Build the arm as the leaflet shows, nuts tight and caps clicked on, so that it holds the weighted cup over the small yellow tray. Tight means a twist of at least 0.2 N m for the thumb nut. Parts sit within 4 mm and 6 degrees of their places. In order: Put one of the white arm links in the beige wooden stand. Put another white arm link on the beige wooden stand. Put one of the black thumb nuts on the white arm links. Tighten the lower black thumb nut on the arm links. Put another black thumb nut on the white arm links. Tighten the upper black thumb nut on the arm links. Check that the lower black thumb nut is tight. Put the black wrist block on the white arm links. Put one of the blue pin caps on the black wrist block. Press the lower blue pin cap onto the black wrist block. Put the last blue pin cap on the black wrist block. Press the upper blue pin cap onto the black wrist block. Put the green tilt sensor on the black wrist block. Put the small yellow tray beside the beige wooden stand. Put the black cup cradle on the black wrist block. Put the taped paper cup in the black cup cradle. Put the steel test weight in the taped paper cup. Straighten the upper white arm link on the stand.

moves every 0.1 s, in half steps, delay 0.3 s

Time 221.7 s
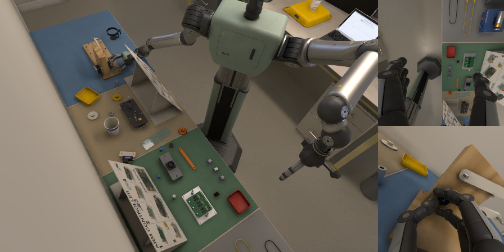C558 R400810552417508445454434560019t500486643i523495641m500523647r477494641e519756566 L619709344500600500413500450126t500576645i523426647m500426647r477426647e658632408

R500490503492500497500m500482494
hold
hold
R500490503485502491500
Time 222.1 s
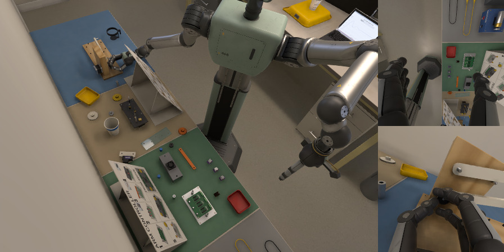C558 R400811552417507445449452571018t500487643i523494641m500522647r477494641e518757565 L619709344500600500413500450126t500576645i523426647m500426647r477426647e658632408

R500490503469502481500
R500488503463502479500
R500488503466502479500i500502501m500481494
R500490503478502486500i500501501m500482494
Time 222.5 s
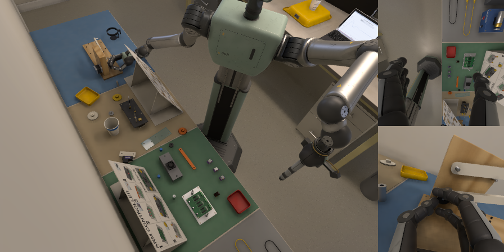C558 R400811552417508445447460575018t500487643i523493640m500522647r477494641e518758565 L619709344500600500413500450126t500576645i523426647m500426647r477426647e658632408

R499494504491502495500
hold
hold
R502498501500500500500
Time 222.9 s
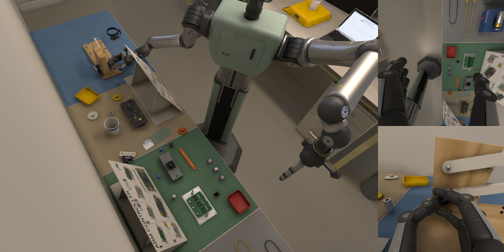C558 R401810551417507445444482581018t500487643i523494641m500523647r477494641e518759563 L619709344500600500413500450126t500576645i523426647m500426647r477426647e658632408

hold
R500498503
Rm500480493r500499500
R502498501500500500500
hold
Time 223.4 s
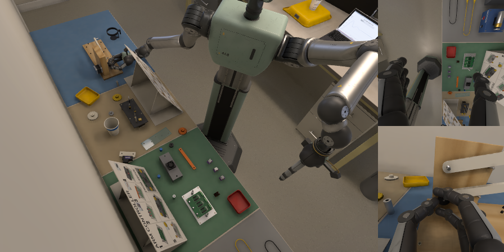C558 R401810551417507445445482581018t500487643i523494641m500523647r477494641e518759563 L619709344500600500413500450126t500576645i523426647m500426647r477426647e658632408

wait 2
R499496504t500512495m500485496
R498494506t500504499m500495499
R498494506502500501500t500499500m500501500
Ri500501500r500501500
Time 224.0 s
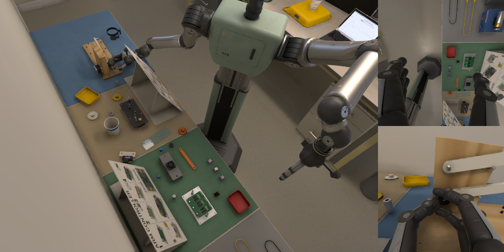C558 R401810551417507445445481581018t500488643i523494641m500523647r477493641e518759563 L619709344500600500413500450126t500576645i523426647m500426647r477426647e658632408

R499496504500500503500i500502500m500502500r500502500
R499496504502498504500t500501499m500502500
R500498503t500499499i500504501m500504500r500504501
R500498503506500502500t500494499i500513503m500507500r500513503
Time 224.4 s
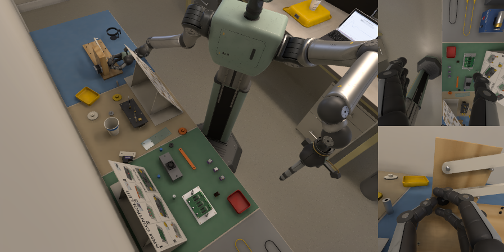C558 R400809552417507445445480581022t500484644i523495641m500524647r477493641e518759563 L619709344500600500413500450126t500576645i523426647m500426647r477426647e658632408

R500498503515500509500t500488500i500517503m500509500r500520504
R501498506527498518500t500485500i500521503m500508499r500525504
R499500504534496524500t500490501i500519503m500504500r500519503
R500500503540496526500t500497501i500515502m500501500r500514502
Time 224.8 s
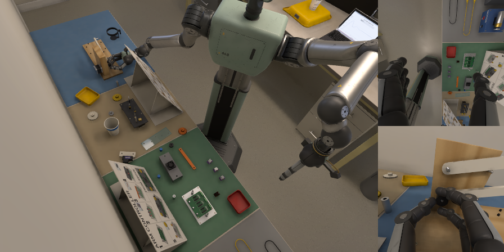C558 R400809552417507445445475580031t500480644i523502643m500529647r477501642e517758563 L619709344500600500413500450126t500576645i523426647m500426647r477426647e658632408

R502500501542496527500t500502500m500498500
R502500501544496529500
R502498501542496530500t500502500m500497500
R502498501539498528500m500497500
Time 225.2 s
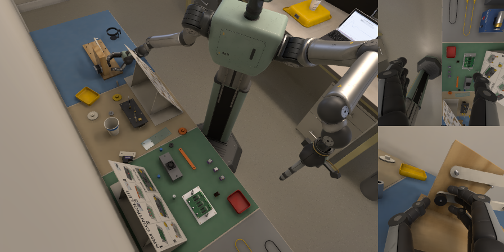C558 R400809552417507445450445567047t500470645i523523646m500535647r477523646e518757566 L619709344500600500413500450126t500576645i523426647m500426647r477426647e658632408

R502500501525498517500m500497500
Rm500497500r500501500
Rm500497500
Rm500497500
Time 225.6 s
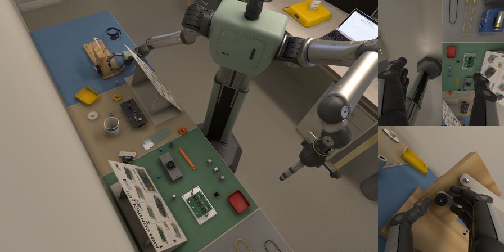C558 R400809552417507445463419546042t500472645i523526646m500531647r477525646e519755568 L619709344500600500413500450126t500576645i523426647m500426647r477426647e658632408

Rt500501500i500499500r500499500
R500498503t500504500i500496500m500496500r500495500
R500498503500502500500m500495500
Rt500504500i500496500m500495500r500496500
Rt500504500i500496500m500495500r500496500
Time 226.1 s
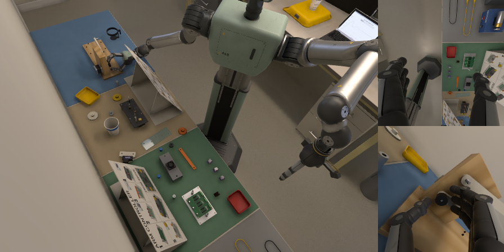C558 R400809552417507445463418544038t500472645i523525646m500528647r477526646e518755568 L619709344500600500413500450126t500576645i523426647m500426647r477426647e658632408

Rt500504500i500496500m500495500r500496500
Rt500504500i500496500m500495500r500496500
R502500501t500504500i500496500m500495500r500496500
R503502500t500504500i500496500m500498500r500496500
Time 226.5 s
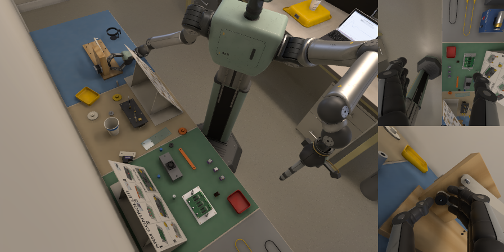C558 R400809553417507445464418545029t500476645i523521646m500523647r477521646e519755568 L619709344500600500413500450126t500576645i523426647m500426647r477426647e658632408

Rt500504500i500496500m500500499r500496500
R503502500t500499500i500496500m500500499r500496500
Ri500496500r500496500
Ri500496500r500496500
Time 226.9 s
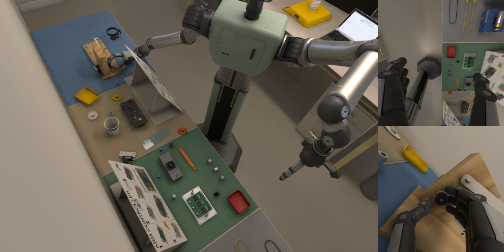C558 R400809552417507445464418545022t500480645i523517646m500520647r477516646e519755568 L619709344500600500413500450126t500576645i523426647m500426647r477426647e658632408

R502500501i500496500m500499499r500495500
Ri500496500m500499500r500495500
Ri500496500m500499500r500495500
Ri500496500m500499500r500495500
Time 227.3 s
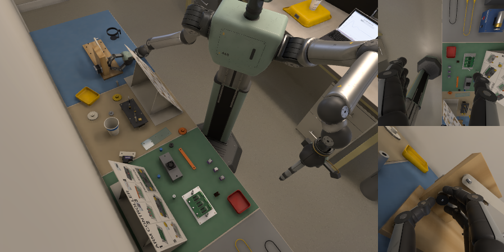C558 R400810552417507445464418545025t500480645i523512646m500522647r477511646e519755568 L619709344500600500413500450126t500576645i523426647m500426647r477426647e658632408

Ri500496500m500499500
Rt500501500i500501500r500500499
Rt500511496i500497498m500493498r500496497
Rt500519492i500493496m500488496r500492496
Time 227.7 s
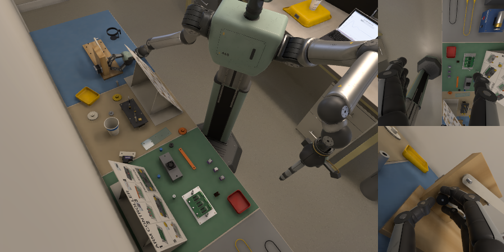C558 R400810552417507445464418545026t500479645i523508646m500523647r477506647e519755568 L619709344500600500413500450126t500576645i523426647m500426647r477426647e658632408

Rt500523489i500489495m500485495r500489495
Rt500519491r500492496
Rm500483495r500495498
Ri500497499
Rt500517492m500482494r500498500
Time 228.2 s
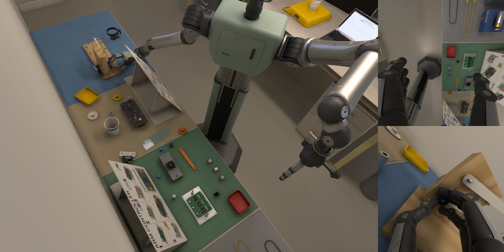C558 R400810552417507445464418545019t500485643i523503644m500522647r477500644e519755568 L619709344500600500413500450126t500576645i523426647m500426647r477426647e658632408

R500496503498500499500t500518492
R500496503489500491500m500481494
R502494501477502484500
R502494501467502480500i500499500r500499500
R502494501464502478500
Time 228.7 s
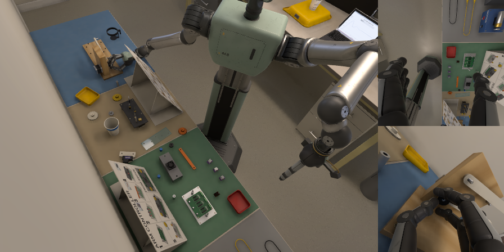C558 R400810552417507445464419545019t500487643i523495641m500523647r477493641e519755567 L619709344500600500413500450126t500576645i523426647m500426647r477426647e658632408

R502494501475502483500m500480494
R502492501489500494500t500518491
Rt500519491
hold
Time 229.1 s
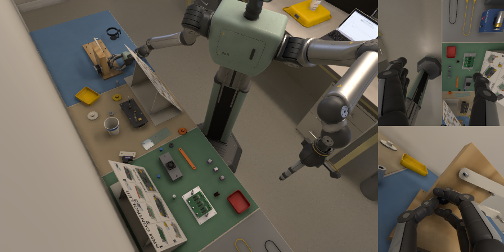C558 R400810552417507445455433559018t500487643i523495641m500523647r477492641e518757566 L619709344500600500413500450126t500576645i523426647m500426647r477426647e658632408

R502492501498500499500
R502490501488502493500
R502490501474502485500
R503490500466502479500
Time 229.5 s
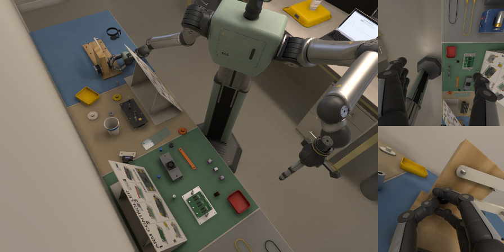C558 R400811552417507445452440564017t500487643i523494641m500522647r477492641e518757566 L619709344500600500413500450126t500576645i523426647m500426647r477426647e658632408

R502488501464502478500i500502501
R500488500475502483500t500519490
Ri500503502
hold
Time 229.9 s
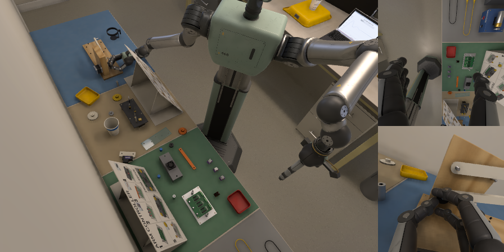C558 R400811552417507445447459575017t500487643i523492640m500521647r477492641e518758565 L618709344500600500413500450126t500576645i523426647m500426647r477426647e658632408

Rt500520490i500502502m500484495
R499488502497500500500
R499488502486502495500
R499488502472502484500
R499486502466502479500
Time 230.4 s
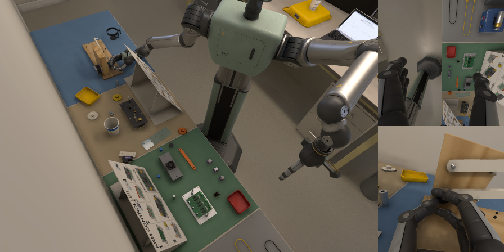C558 R400811552417508445446467577016t500487643i523492640m500521647r477492641e518758564 L619709344500600500413500450126t500576645i523426647m500426647r477426647e658632408

R499486502464504478500
R498486503475504486500
R498486503489500494500
hold
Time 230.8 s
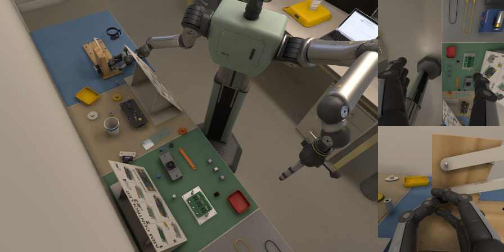C558 R401811551417508445444489582017t500487643i523491639m500522647r477492641e517759563 L619709344500600500413500450126t500576645i523426647m500426647r477426647e658632408

hold
R496486505483502492500
R496484505471504482500
R495484506466504479500
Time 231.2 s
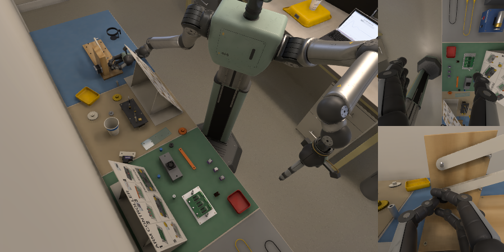C558 R401811551417508445444499583017t500488643i523490639m500522647r477492641e517759562 L619709344500600500413500450126t500576645i523426647m500426647r477426647e658632408

R494484508467504480500
R495488509480502487500
R495490509
hold
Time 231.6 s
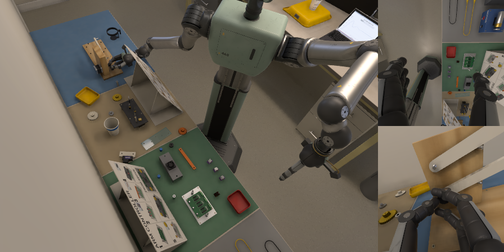C558 R401810551417508445448523582016t500488643i523492640m500522647r477492641e517760560 L619709344500600500413500450126t500576645i523426647m500426647r477426647e658632408

hold
R502498501500500500500
hold
Rt500519490i500499500m500480494r500498500
R501498506i500498499
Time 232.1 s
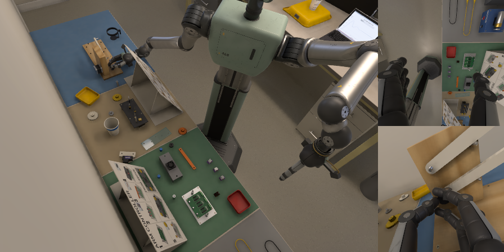C558 R401810551417508445449530581017t500488643i523493641m500523647r477492641e516761560 L619709344500600500413500450126t500576645i523426647m500426647r477426647e659632408

R502498501
Rm500479493
Rm500478493
Rt500517491r500499500
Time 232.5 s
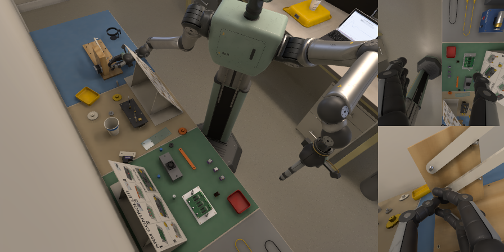C558 R401810551417508445449530581016t500489643i523493641m500523648r477491641e517761560 L619709344500600500413500450126t500576645i523426647m500426647r477426647e658632408

Rm500481494
R498496506t500508496m500490497
R494492511502500504500t500499500m500499500r500501500
R495492514504500505500i500501500m500501500
Rr500502500
R498496506503500502500t500502499i500502500m500501500r500502500
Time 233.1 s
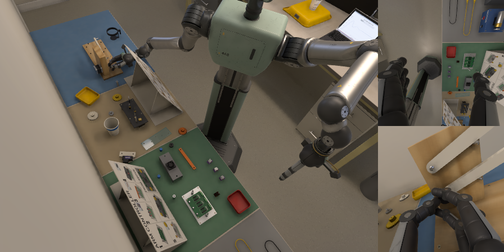C558 R401810550417508445449530581016t500490643i523492640m500524648r477489641e517761559 L619709344500600500413500450126t500576645i523426647m500426647r477426647e658632408

Ri500503500m500502500r500503500
R499500504504500501500t500499499i500508502m500506500r500508502
R499502504504500501500t500493499i500516504m500509499r500516503
R501506506512500507500t500487500i500522505m500513499r500521504
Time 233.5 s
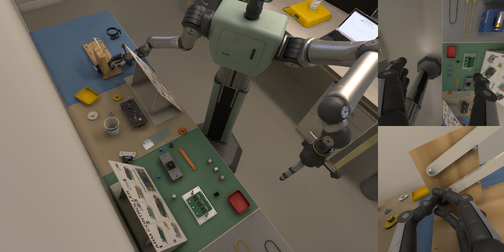C558 R400809551417507445448527581023t500484644i523493640m500525648r477491641e516760560 L619709344500600500413500450126t500576645i523426647m500426647r477426647e658632408

R501508506526498515500t500484500i500518504m500513498r500526504
R502506504537496524500t500489500i500519502m500505499r500522503
R503502502544496529500t500496501i500513502m500498500r500515502
R503502502547496531500t500502501i500509501m500495501
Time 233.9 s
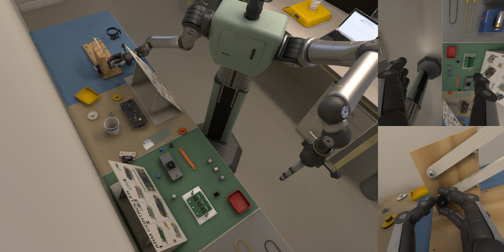C558 R400808552417506445448522582036t500479644i523506644m500532647r477504643e516760561 L619709344500600500413500450126t500576645i523426647m500426647r477426647e658632408

R503500502547496531500m500495501
R502500501547496531500m500496500r500501500
R502500501547496531500m500496500
R502500501548496532500m500496500
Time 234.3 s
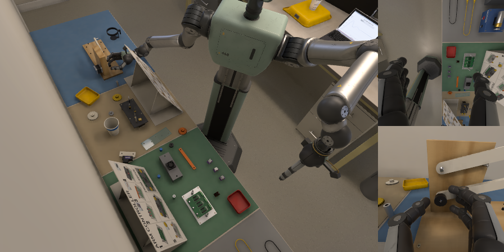C558 R400809552417507445445484582049t500469645i523524647m500536647r477525646e517758563 L619709344500600500413500450126t500576645i523426647m500426647r477426647e658632408

R500500503548496532500
R500500503536498522500m500497500
R502498501515500509500
Rm500498500
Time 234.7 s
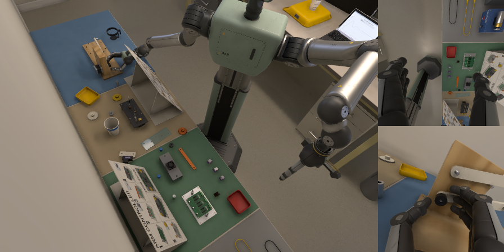C558 R400809552417507445451444567042t500472645i523526647m500531647r477526646e518757566 L619709344500600500413500450126t500576645i523426647m500426647r477426647e658632408

hold
hold
Rm500498500
hold
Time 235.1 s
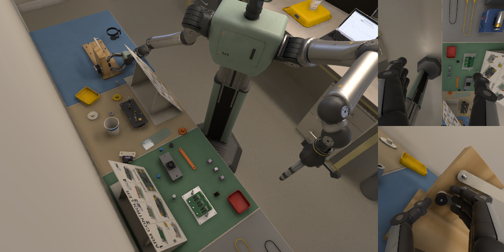C558 R400809552417507445457429556039t500472645i523526647m500528647r477526646e519756567 L619709344500600500413500450126t500576645i523426647m500426647r477426647e658632408

R500500503
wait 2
Rt500501500
R500498503t500504500i500496500m500496500r500496500
R502498504499498502500t500505500i500495500m500495500r500495500
Rt500505500i500495500m500495500
Rt500505500i500495500m500495500r500495500
